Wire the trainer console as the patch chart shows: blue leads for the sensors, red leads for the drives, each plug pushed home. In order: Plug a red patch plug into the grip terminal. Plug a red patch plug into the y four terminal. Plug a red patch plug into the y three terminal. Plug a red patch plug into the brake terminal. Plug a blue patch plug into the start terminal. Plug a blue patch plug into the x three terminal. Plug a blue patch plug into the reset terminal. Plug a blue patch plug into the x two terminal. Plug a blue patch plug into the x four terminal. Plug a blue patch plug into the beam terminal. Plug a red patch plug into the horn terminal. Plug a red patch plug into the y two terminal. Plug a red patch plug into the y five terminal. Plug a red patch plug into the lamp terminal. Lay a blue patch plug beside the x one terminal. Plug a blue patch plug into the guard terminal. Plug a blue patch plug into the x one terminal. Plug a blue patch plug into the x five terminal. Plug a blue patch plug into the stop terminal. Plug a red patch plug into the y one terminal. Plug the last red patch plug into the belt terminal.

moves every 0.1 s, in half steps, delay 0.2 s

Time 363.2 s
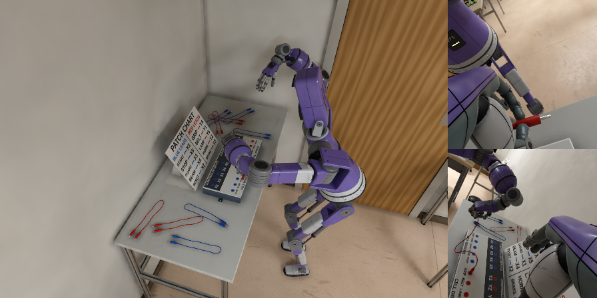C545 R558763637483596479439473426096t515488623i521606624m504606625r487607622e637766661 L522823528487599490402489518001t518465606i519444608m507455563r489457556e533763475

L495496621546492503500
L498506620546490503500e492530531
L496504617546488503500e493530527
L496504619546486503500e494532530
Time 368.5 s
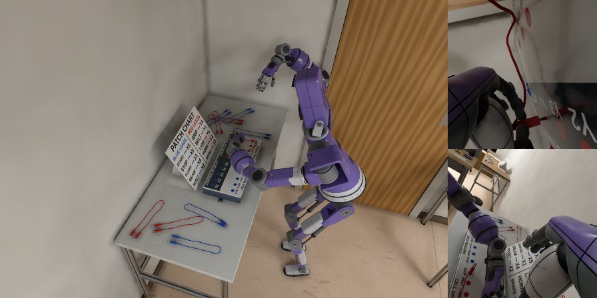C545 R558763637483596479439473426096t515488623i521606624m504606625r487607622e637766661 L511846624454542578414501449001t517466607i523444608m507455564r489457557e542813510

L498518499496500499500t505483490r500500499
L499520502496500499500
L500524500496500499500
L500526500
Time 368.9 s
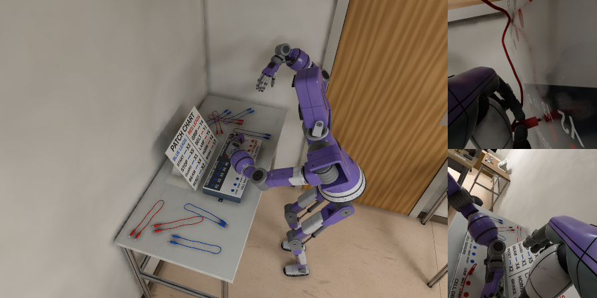C545 R558763637483596479439473426096t515488623i521606624m504606625r487607622e637766661 L510849624454543578414501449001t515465607i519444608m507455563r490457556e543814511

L500520500
hold
hold
hold
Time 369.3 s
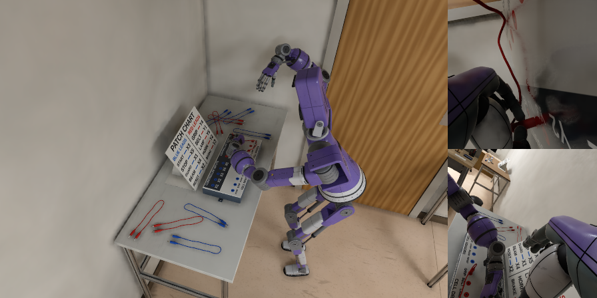C545 R558763637483596479439473426096t515488623i521606624m504606625r487607622e637766661 L510851624454544577414500449001t514466606i519444608m507455563r490457556e544814512

Ri499500500m500493500r500498500
Ri497500500m500467494r500480501
Ri495500500m501445473r501448487
Ri495500500m502450457r502438457
Rm502473461r502459447 Lt507482490i503516489
Rm501492479
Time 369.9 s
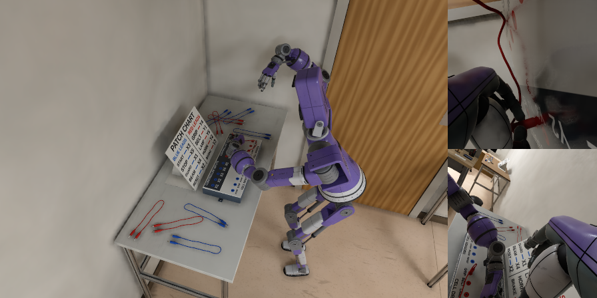C545 R558763637483596479439473426079t515488623i517605624m505560609r488567616e637766661 L510851624454544577414500449001t514466606i519444608m507455563r490457556e544814512

Rm500498493r501498487
Rm500499495r500500495
Rr500500497
hold
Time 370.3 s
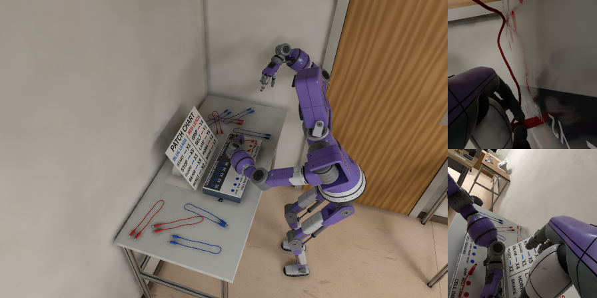C545 R558763637483596479439473426072t515488623i515605624m506544578r490539569e637766661 L510851624454544577414500449001t514466606i519444608m507455563r490457556e544814512

Rm500500499
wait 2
R480518504501506498500t500504501i500490502 L500506500t505489494i502510494
R456536506503514499500t500510501i500484501 L503498499500500500500t501498499i500502499
R428560507504528495500t500511501i500488500 L504490493t500501500i500499500
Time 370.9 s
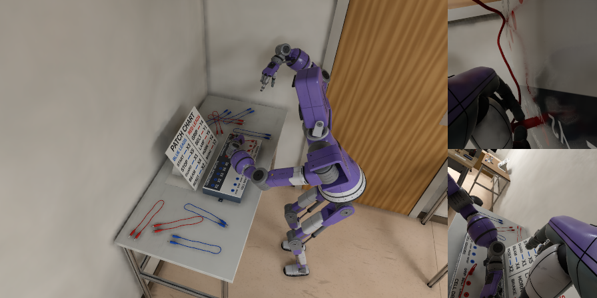C545 R558763637483596479439473426071t515488623i515605624m506543575r490540566e637766661 L510851624454544577414500449001t515466606i519444608m507455563r490457556e544814512

R411576508506544494500t500511500i500495500 L509482486t499502500i499498500
R406584508507556492500t500505500i500498499 L511462485t499503500i499498500
R406584510507558492500t500504499 L511448487t500504500i499494500m500500502r500501502e477466469
R403584513500556487500t500504500i500494499m500500499r500500499 L507440492t501505500i499492500m500501506r500501505e474456476
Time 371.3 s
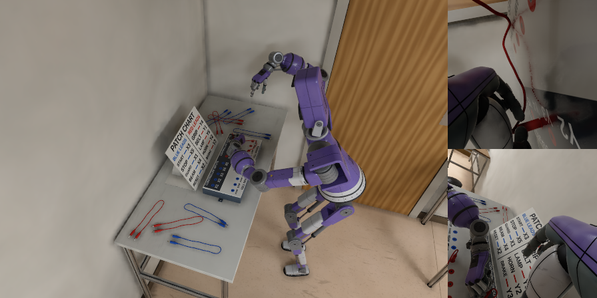C545 R543776639483598486422479441051t515501624i515591625m506543575r490540566e635765662 L512848622454544577414500449003t515467607i519443608m507455563r490457556e543814509

R397584516491550484500t498502499i500501500 L503438491t502502500r500501505
R396586520479536480500 L508432465497500497500t502501500m500500506r500501506
R395588524471522480500i500503500 L515426431492500493500m500500505r500501505
R395590524465510480500t500499500m500500501r500500501 L521430401485502489500t501500500m500500505e471416404
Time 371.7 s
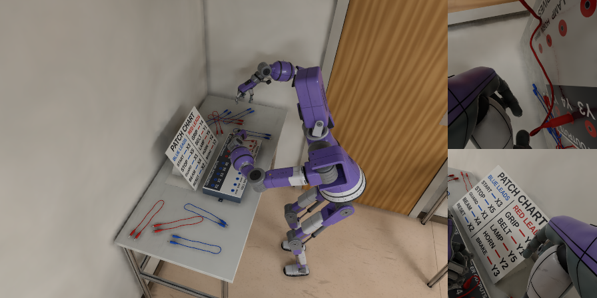C545 R523793642490599489404487474046t514505624i515588624m506543574r490540566e624765664 L513836619454544577414500449011t516472607i518435608m507456569r490458561e538806503

R398588520464504481500t502500500 L525440390480502485500r500501502e482414403
R406584517468500483500 L524446386474502478500e493416409
R417572514475500487500t501500500 L523452388470502475500e502426420
R431558510482500492500 L523452388467502474500e507430429
